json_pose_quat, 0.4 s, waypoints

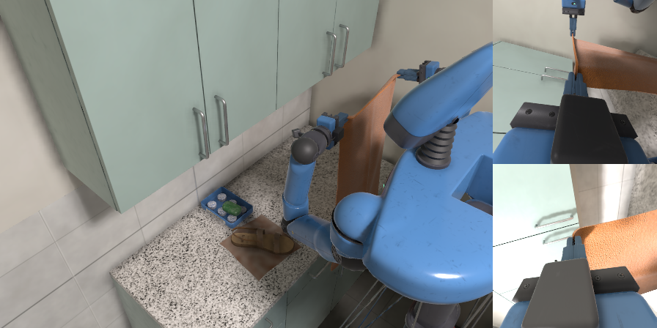R 338 -490 1527, 97 1 -23, -23 0 -97, 3. L 349 -125 1525, 8 -99 -7, -11 6 -99, 3. Camera -166 848 2271, 52 -54 -66, -74 -68 -3
{"right": {"position": [0.338, -0.490, 1.527], "rotation": [0.440, -0.556, 0.554, -0.436], "gripper": 0.003}, "left": {"position": [0.349, -0.125, 1.525], "rotation": [0.007, 0.067, -0.728, 0.682], "gripper": 0.003}}

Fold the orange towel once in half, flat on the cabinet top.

{"right": {"position": [0.408, -0.490, 1.466], "rotation": [0.436, -0.556, 0.557, -0.436], "gripper": 0.001}, "left": {"position": [0.417, -0.125, 1.465], "rotation": [-0.089, 0.185, -0.718, 0.665], "gripper": 0.000}}
